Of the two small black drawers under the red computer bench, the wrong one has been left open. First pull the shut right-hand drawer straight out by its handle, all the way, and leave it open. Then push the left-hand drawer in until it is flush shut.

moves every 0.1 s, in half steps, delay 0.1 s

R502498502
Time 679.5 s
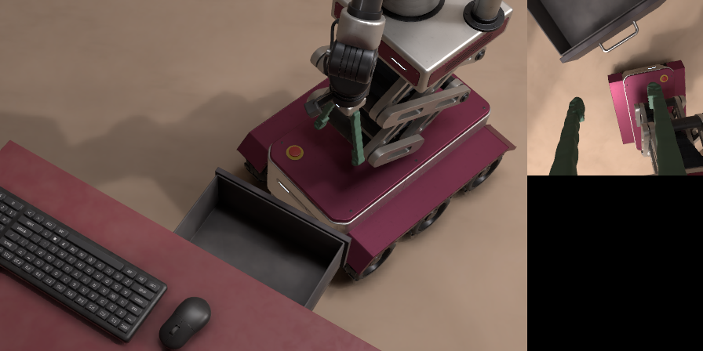C559 R546853477500600500436500577096e566715528

R500498502
R496500504498502500500
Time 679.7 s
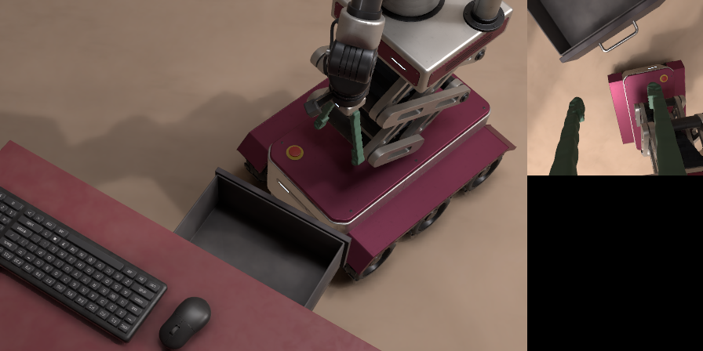C559 R546853477500600500436500577096e566715528

R487500509494504500500
R479496515492506499496
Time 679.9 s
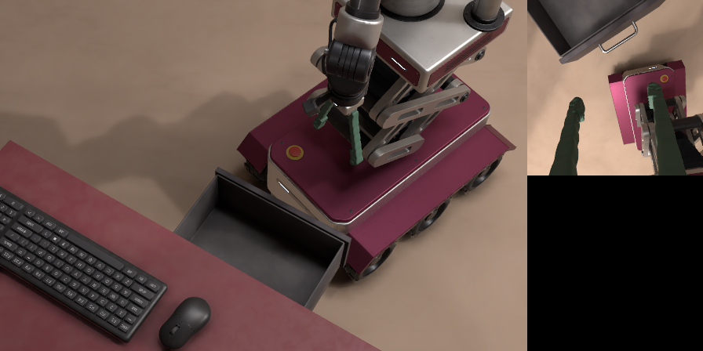C559 R545853478501600499436501577096e566715528

R469498520490510499500
R459502521486512501497
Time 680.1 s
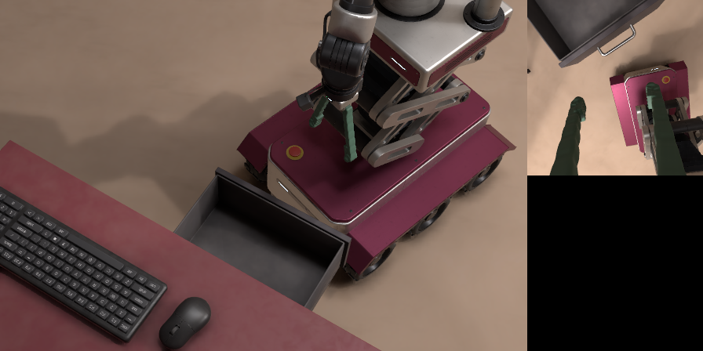C559 R542853479501600496439504579092e565714530

R444506527484516501500
R434508532480518499497
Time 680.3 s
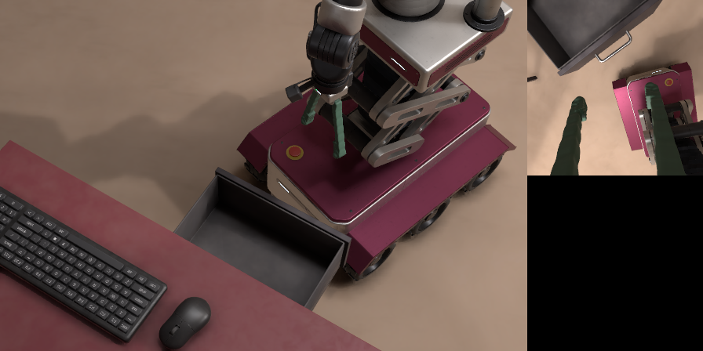C559 R537853481500600490443508581089e562714533

R428512533478520499500
R423512537478520499496
